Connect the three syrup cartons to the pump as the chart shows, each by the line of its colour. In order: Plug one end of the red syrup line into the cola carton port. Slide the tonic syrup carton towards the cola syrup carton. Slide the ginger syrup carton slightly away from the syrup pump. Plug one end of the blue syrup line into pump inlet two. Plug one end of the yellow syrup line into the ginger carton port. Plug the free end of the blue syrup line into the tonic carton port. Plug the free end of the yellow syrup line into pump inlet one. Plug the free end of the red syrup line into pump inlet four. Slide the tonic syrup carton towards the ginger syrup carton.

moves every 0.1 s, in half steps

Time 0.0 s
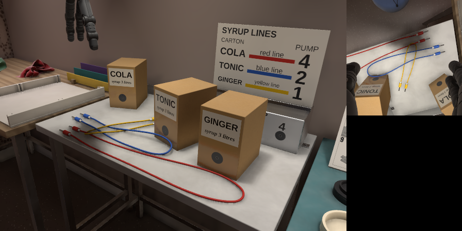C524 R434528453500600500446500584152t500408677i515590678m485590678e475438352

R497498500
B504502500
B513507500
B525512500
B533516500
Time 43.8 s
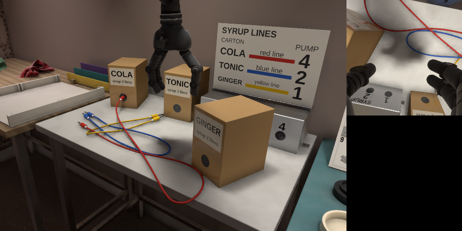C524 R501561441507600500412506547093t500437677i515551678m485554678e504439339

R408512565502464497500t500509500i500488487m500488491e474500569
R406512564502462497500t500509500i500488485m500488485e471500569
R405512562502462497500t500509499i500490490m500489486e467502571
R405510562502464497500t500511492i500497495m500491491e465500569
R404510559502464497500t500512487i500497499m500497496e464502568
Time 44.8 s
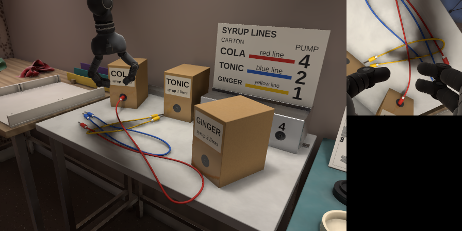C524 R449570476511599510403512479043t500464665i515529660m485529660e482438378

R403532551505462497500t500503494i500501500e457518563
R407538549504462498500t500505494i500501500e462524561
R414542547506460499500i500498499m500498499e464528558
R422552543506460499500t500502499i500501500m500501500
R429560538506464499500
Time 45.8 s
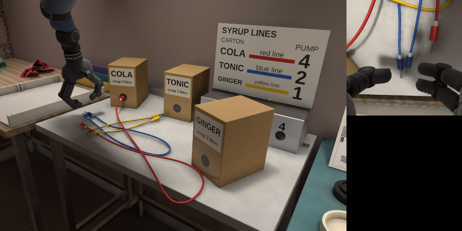C524 R415595495506598520428518433040t500468658i515530660m485531660e466452404

hold
hold
hold
hold
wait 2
R501500498
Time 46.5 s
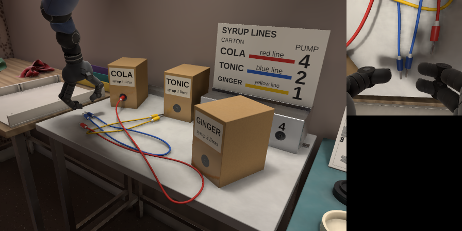C524 R415596495506598520428518433040t500468658i515530660m485531660e466452404

hold
hold
hold
R483512509500502500500t500505500i500495500m500495500
R468528521500504500500
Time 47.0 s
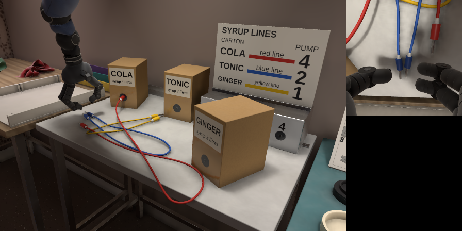C524 R414598496506598520427517434036t500470658i515528660m485529660e465454406

R461538530500506500500i500495500m500495500
R464542530500506500500t500503500i500495500m500495500
R475542519e496554530
R489538504t500502500e519562518
R491528493500504503500t500499500e524552509
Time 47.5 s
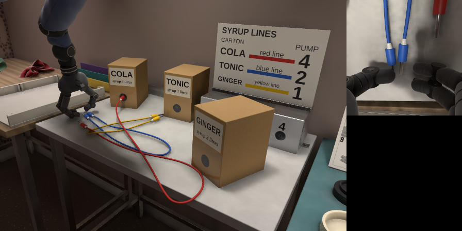C524 R408609502506598519424517437026t500474659i515523660m485523660e462466414

R484518485498506506500t500503498i500497499m500496498
R476510479495506506500t500500499i500499500m500499500
R472504478494506508500t500503499i500497499m500497499
R472502480494506508500t500501501i500502501m500502500
R480502484495506506500i500503501m500502500
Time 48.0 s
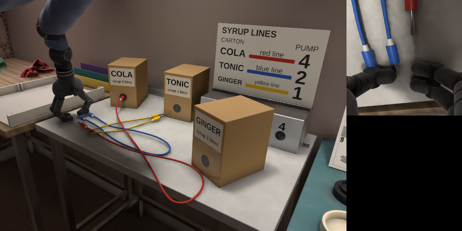C524 R401612497501599514420509441022t500476658i515519659m485521659e465472415

Rt500500501i500504502
R497500495499502502500i500505503
Ri500505503
Ri500505503
Ri500506503
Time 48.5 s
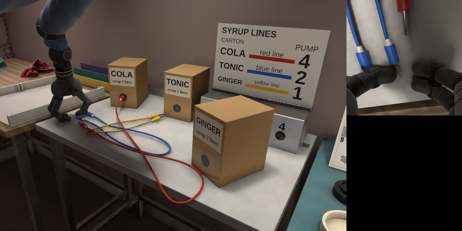C524 R400612496499599513419507442023t500476658i515521659m485523660e466473415

R501500498t500499500i500507503m500501500
R511496493504502495500i500508503
R520494488506504492500
R524494483506506492500t500499500i500506503
R523496480505508494500
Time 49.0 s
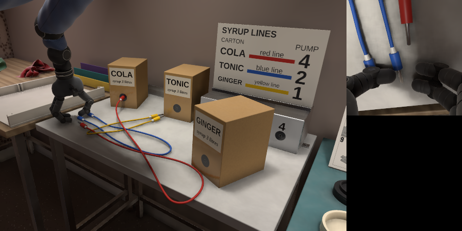C524 R404610494504599516418512445028t500475658i515527661m485523660e467471413

R522500479504508495500i500502501
R522502479501510498500i500500501e514496488
R518504481496512505500i500500501
R514506483493514509500i500499501
R508508486494510511500
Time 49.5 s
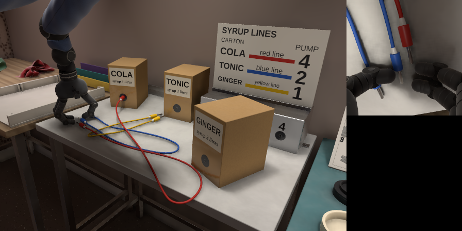C524 R409611489502599513412508454027t500475658i515525660m485523660e472471410

R506508489497506508500i500500501
R503506492i500501502
hold
Ri500502503
hold
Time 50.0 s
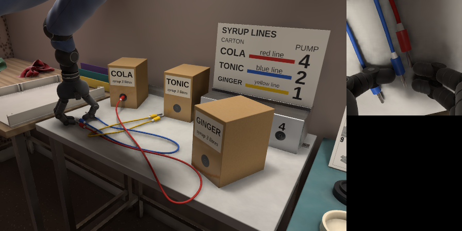C524 R409612488500599512411505455026t500475658i515523659m485523660e474473409

hold
R498502503500492500500i500502502
R494502508500484500500t500503499i500499501m500498500
R491500511501478498500t500508497i500495499m500494498
R490500513501476498500t500512495i500492497m500491496
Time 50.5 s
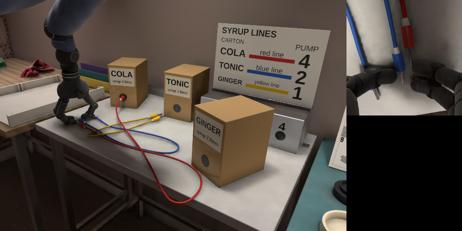C524 R408612489499599512417505445018t500479657i515520659m485520659e473472409

R493498509501480498500t500511495i500491497m500491496
R495496506502486501500t500506498i500494498m500494498
R496496502502492501500t500493504i500505503m500505503
Rt500490505i500507504m500507504
hold
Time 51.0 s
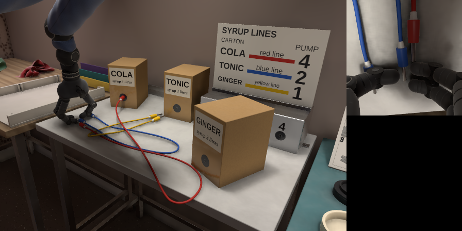C524 R407612491497599512422505437017t500480658i515519659m485519659e472472410

Rt500497502
hold
Rt500507500i500496501m500495500
Rm500495500
hold
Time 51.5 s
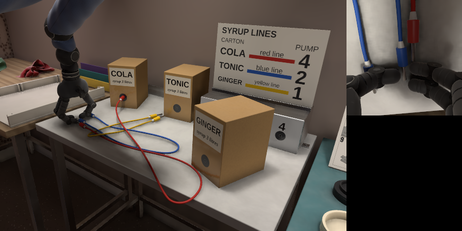C524 R407611491497599512422505437011t500484658i515516660m485517660e472472410

Rt500504500i500495500m500495500
Ri500495500m500495500
Rt500503500
Rt500504500i500499501m500495500
Rt500499500i500501501m500495501
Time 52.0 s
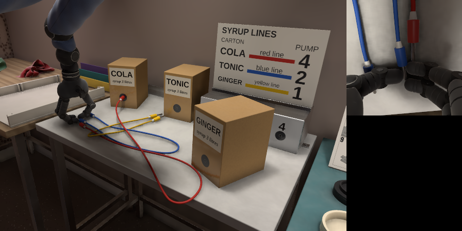C524 R407612491497599512422505437002t500488659i515512660m485511660e472472410

Rm500495500
Rt500503498i500497499m500499499
Rt500507496i500495498m500499497
Rt500505498i500497499m500502499
Rm500500499
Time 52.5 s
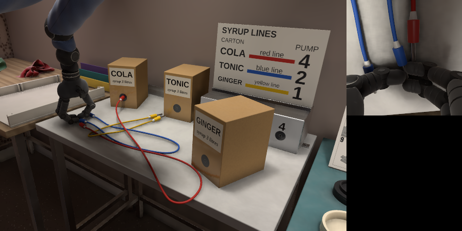C524 R407612491497599512422505437000t500490657i515510659m485508659e472472410

Rt500500501i500498500
R493496505m500499500
R480496515500496500500i500498499
R470498525499494502500
R465500528499494502500t500501500i500498499e467506525
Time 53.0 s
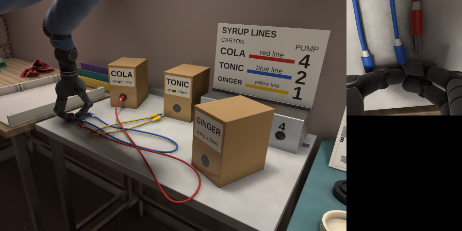C524 R403611494496599511424504435000t500490658i515509659m485508659e470472412

R465500528500494500500t500502499m500499500
R470498525500494500500i500498499
R478498515499494502500t500503499i500497499m500498500
R489498507
Rt500502499i500498499m500499500
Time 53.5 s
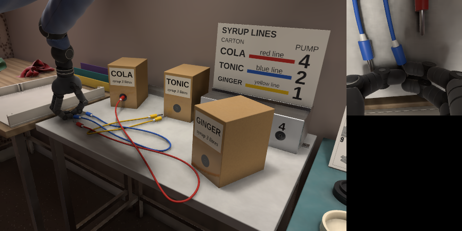C524 R397611499495599510427503432000t500491658i515509659m485506659e463473417

R498498499
hold
R494498498
R481498495
R469500494
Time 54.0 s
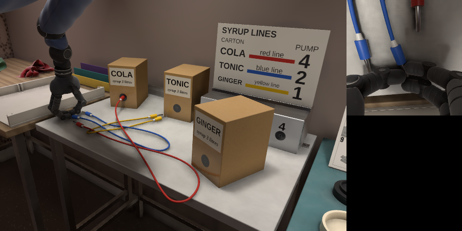C524 R396611499495599510427503432000t500491658i515509659m485506659e462473417

R465500495
R472500496
R484498498
hold
hold
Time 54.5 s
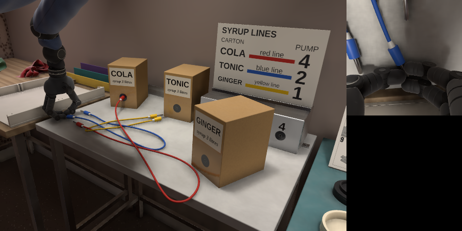C524 R391612499495599510427504432000t500491658i515509659m485506659e460474419

hold
Rt500501500
Rt500501500i500499500
Rt500499500i500501500m500501500
Rt500498500i500502500m500502500
Rt500496500i500504500m500504500
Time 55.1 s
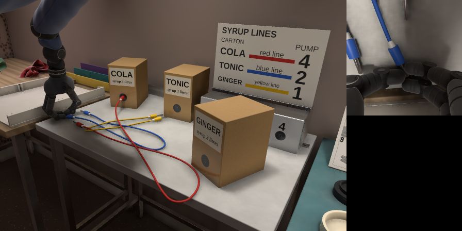C524 R391612499495599510427503432000t500490658i515510659m485507659e460474419

Rt500495500i500505500m500505500
Rt500488501i500512501m500513501
Rt500487501i500512501m500514501
Rm500512501
Ri500506501
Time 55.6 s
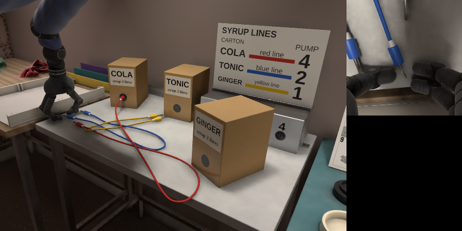C524 R391612499495599510427503432025t500475659i515522659m485523660e460474419

Ri500505501
hold
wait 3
R498498499
R498494499i500502502
R498480499501496498500
